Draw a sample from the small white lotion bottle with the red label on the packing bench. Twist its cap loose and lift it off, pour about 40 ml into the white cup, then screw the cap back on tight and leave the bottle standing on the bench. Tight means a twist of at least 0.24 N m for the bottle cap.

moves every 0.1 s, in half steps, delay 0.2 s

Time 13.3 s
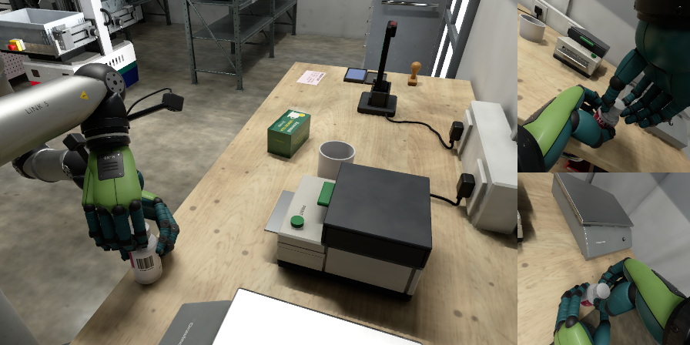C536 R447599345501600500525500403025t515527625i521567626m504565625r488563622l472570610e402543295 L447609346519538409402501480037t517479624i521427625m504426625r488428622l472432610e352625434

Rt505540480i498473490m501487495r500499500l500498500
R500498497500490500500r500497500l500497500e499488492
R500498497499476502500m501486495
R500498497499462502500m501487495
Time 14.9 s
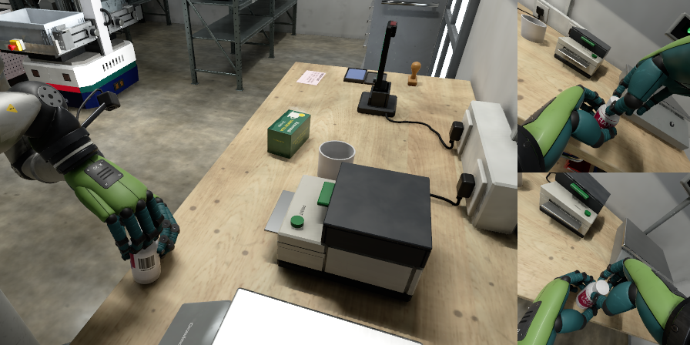C536 R447599345500600500590500456018t525532623i524569626m503561624r488560622l472563609e397536276 L447609346520538410402500479037t519479624i520428625m504427625r488430621l472432610e352625433

R500498497500492500500t487536481i497471488m502493497
R499498494500486500500
R499498494500482500500i497470488 Lt495456481
R499498494500480500500
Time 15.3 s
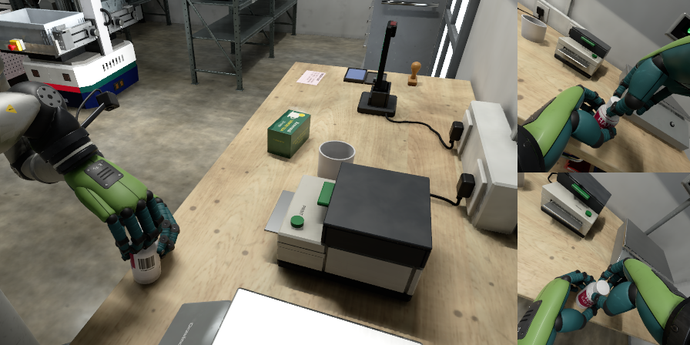C536 R446599345500600500591500458018t523532623i522569626m503561624r488560622l472563609e396536274 L447609346520538410402500479037t518479624i520428625m504427625r488430621l472432610e351625433

R502496494500480500500i500469488m502492497
R502496494500484500500i504467487
R501496496498490499500
Lt495456481i500526492
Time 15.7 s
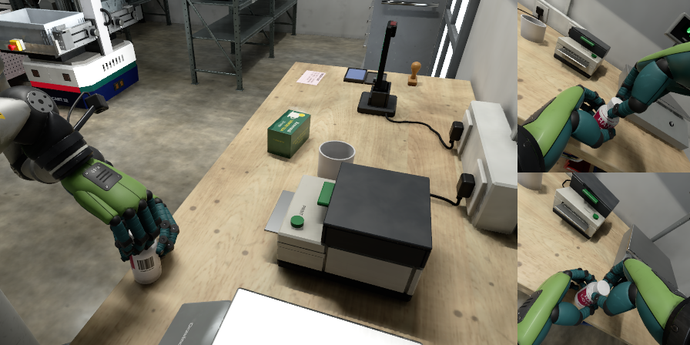C536 R446599344500600500595500470018t524532623i516569626m503562624r488560622l472563609e395535271 L447609345520538410402501479037t517479624i520428625m504427625r488429621l472432610e352625433

Ri498471489m502490495
R501498496500498500500t500537482i496477491m502486494
Rt508536483i495482493m501483493
R501498493500496500500t513535485i494486494
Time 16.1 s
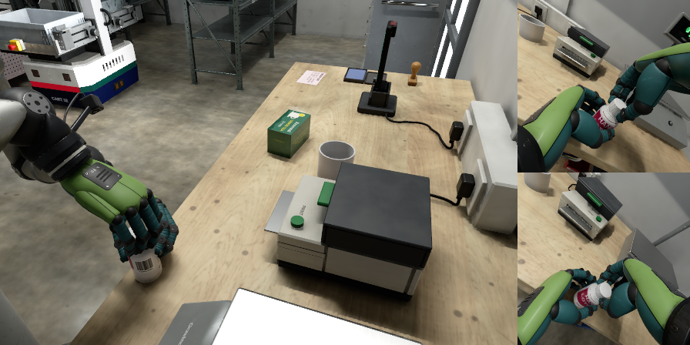C536 R446599344500600500596500473017t502532622i527560624m505568626r488560622l472563609e395535270 L447609345519538409402500480037t514480624i522429626m504427625r488428621l472432610e352625433

R501498496499472502500t515535484i495484493e486490476
R500496497499442502500t516536484
R500498497499420502500t516537483i496482492 Lt499456481r500506499
R498498496499410502500t516537483i497479492e465492445
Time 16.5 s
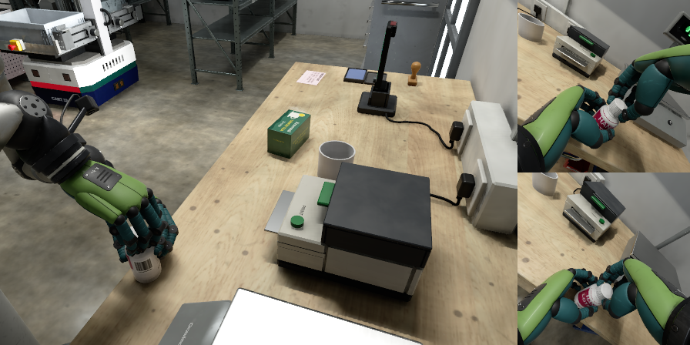C536 R446599345500600500599500488019t502532622i523562625m506568626r488560622l472563609e392535266 L447609345518538409402500480037t514480624i522429626m504427625r488428621l472432610e352625433

R500496497500414500500e471480460
R501496498500420500500t513538482i498477491m500484493e479478475
R501496498500424500500 L500502503
R503496497502428501500
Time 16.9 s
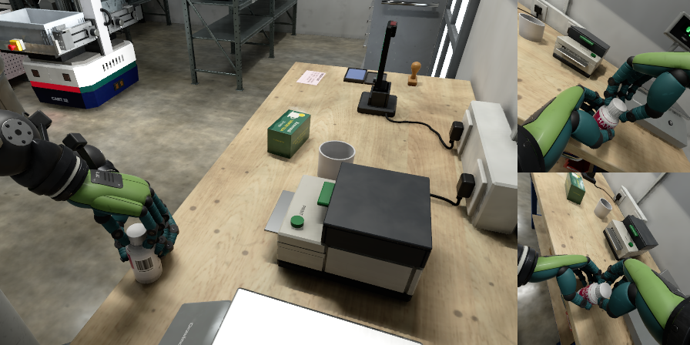C536 R446599345500600499587500550021t510530623i522566626m505567626r488560622l472563609e386532257 L447609345519538409402500480037t514480624i522429626m504426625r488428622l472432610e352625434

R503496497502430501500t510539481i495476490
R503496497501428498500e502572501
R503496497500422500500e508604515
R503496497502420501500i497473489 Lt502456482
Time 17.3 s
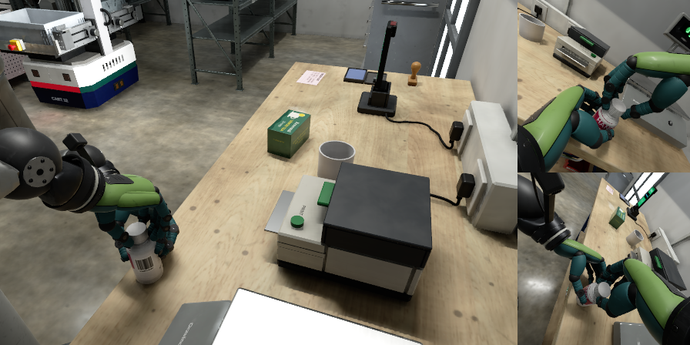C536 R446599344500600499549501587021t513530624i524566626m505566625r488560622l472563609e386540256 L447609345519538409402500480037t513480624i522429626m504426625r488427622l472432610e352625434

R503498497502426501500
R501498498500436500500t504528489i496480493m500490496 Lt501467489i499517495m500510497r500505499
R500496500500464500500t501508498i494495499m500497499 Lt500490498i500505499m500503499r500502500
R500496500500488500500t500499500i496502500m500500499r500501500l500501500 Lt500501500i500499500m500499500r500499500l500499500
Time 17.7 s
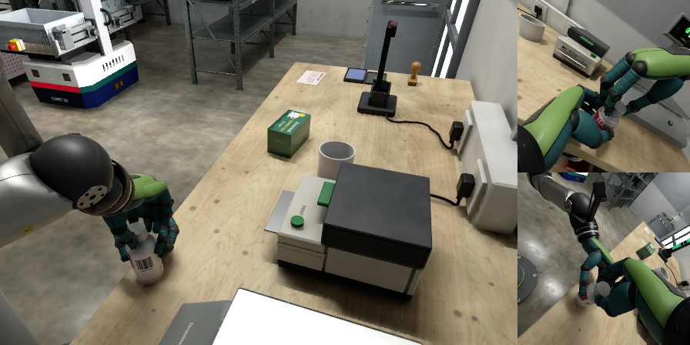C536 R446599344500600500494500600020t515531624i528566625m505566625r488560622l472563609e390552264 L447609345519538409402501480037t513480624i522429626m504426625r488427622l472432610e352625434

Rt500499500i499501500m501501500 Lt499501500i500499500m500499500r500498500l500498500
R500498500 Li500499500m500499500
Ri499500500r500502500l500502500 L500500500t499500500i500499500m500498500r500498500l500498500
Rt500496500i499504500m500504500r500506500l500506500 L500498500t500504499i500495500m500495500r500495500l500493500
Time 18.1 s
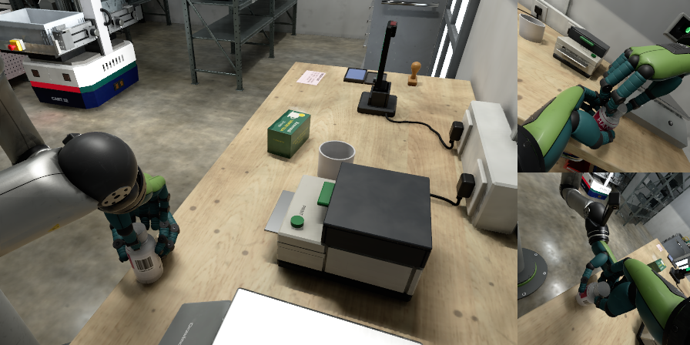C536 R446598344500600500483500599026t515528624i524570626m504568625r488561622l472564609e391552266 L447609345519538409402500480042t513483624i522427626m504425625r488426622l472431610e352625434

Rt500491499i498507499m500508499r500511500l500510500 Lt501507499i499492499m500492500r500493500l500488500
Rt500492500i498505499l500509500 Lt501504500i499495500m500496500r500496500
Rt500496500i498500499m499503500 Lt501500501i499498500m499500500r500499500
Rt500496500i499501500m499504500r500506500l500506500 Lt501502501i500497500m500498500r500497500l500495499
